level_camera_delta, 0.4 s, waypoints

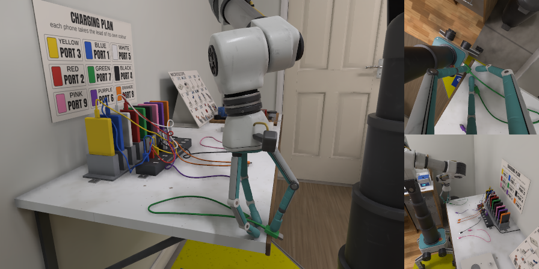R 100 272 408, 17 98 -5, -94 18 30, 23, tips 0 -19 199, 15 9 199, -15 9 199. Base. Camera 286, 0 25 97, 100 2 0

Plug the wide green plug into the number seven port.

R504501499505500517497t500505501i500500500m500500500 B500500500
